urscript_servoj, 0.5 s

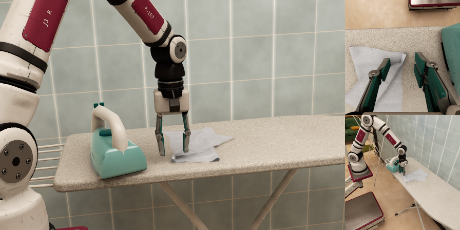R joints 38 28 -8 109 6 44 -47, 646 -339 922, 1 0 -100, 4 100 0, 48. Torso joints 364. Camera -384 -213 1302, 95 -12 -28, -14 -99 -5
servoj([0.6612, 0.4826, -0.1455, 1.8962, 0.1036, 0.7651, -0.8255])
rq_move(152)
set_torso([0.364])

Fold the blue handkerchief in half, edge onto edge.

servoj([0.6585, 0.4523, -0.1502, 1.8738, 0.0955, 0.8186, -0.8195])
